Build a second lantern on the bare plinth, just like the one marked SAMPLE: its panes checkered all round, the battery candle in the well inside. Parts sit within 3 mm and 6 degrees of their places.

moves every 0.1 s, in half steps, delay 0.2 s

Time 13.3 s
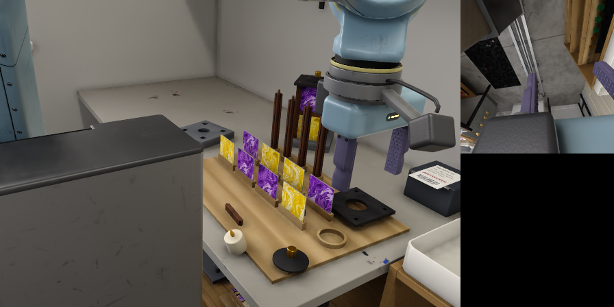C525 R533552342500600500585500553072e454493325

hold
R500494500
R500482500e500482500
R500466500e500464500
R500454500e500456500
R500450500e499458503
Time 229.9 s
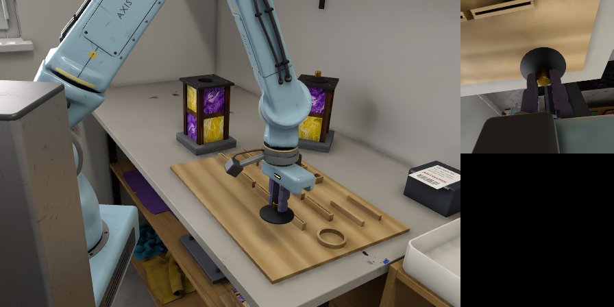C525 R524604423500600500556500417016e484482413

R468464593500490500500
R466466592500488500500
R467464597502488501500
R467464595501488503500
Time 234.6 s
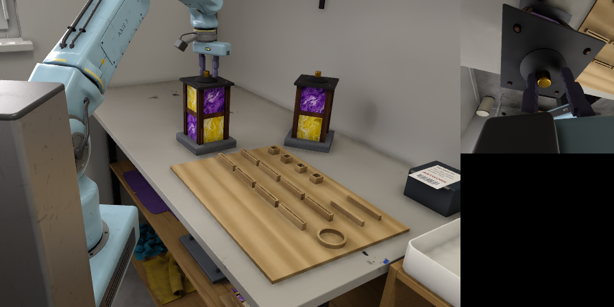C525 R483573541499600499589500454033e456504467

hold
hold
R497484501
R496466498
R490454478
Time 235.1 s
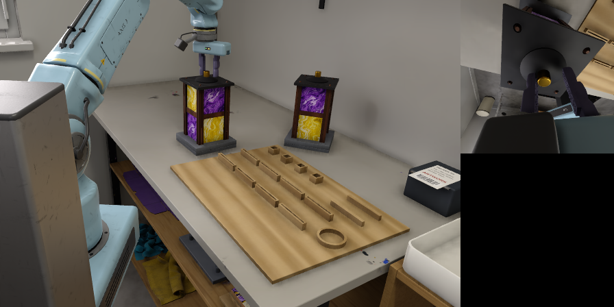C525 R482572541499600499589500453033e456504466

R484454452
R475462426
R469474410
R466480402500500500500
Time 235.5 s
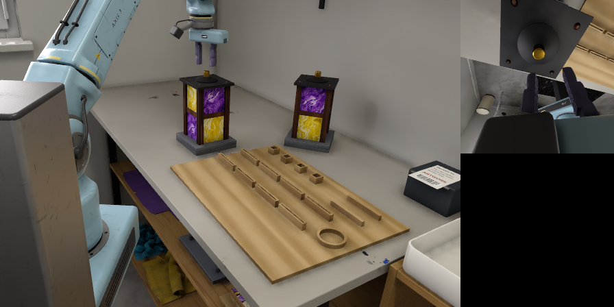C525 R479563532500600499589500453033e453493457

R468482403
R470484408
R473490421
R483504449
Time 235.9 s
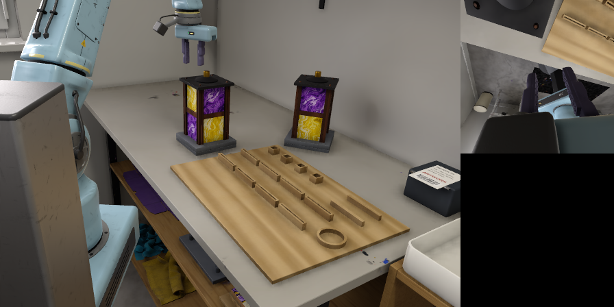C525 R472559511500600500588500453033e447478439

R493518477
R498516495
R499506497
hold
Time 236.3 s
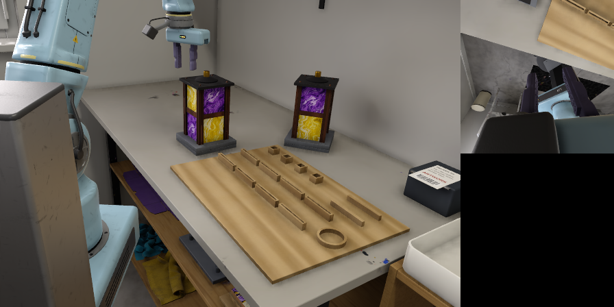C525 R470561504500600499588500453033e445475434

hold
hold
hold
hold
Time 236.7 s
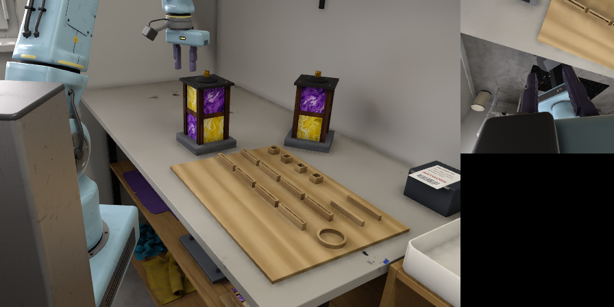C525 R470561503500600499588500453033e445475434

hold
hold
hold
hold
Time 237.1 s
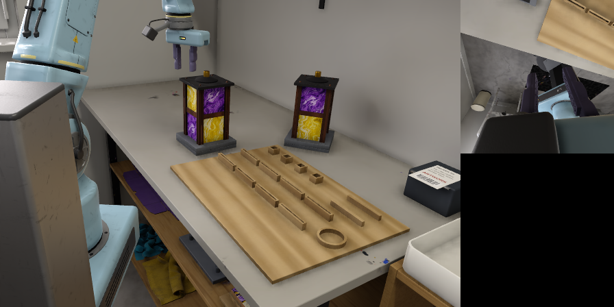C525 R470561503500600499588500453033e445475434

done
